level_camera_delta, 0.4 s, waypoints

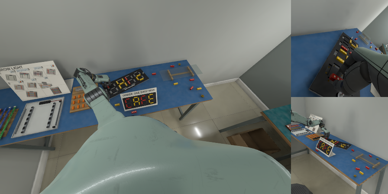R -370 746 580, 2 100 -1, 87 -1 50, 2, tips 20 41 148, 21 70 150, 8 53 80, -13 50 72. Base. Camera 799, 0 86 51, 100 0 0

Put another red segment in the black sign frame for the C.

R500511501500500500498t501504499i500496499m500500500r500499500
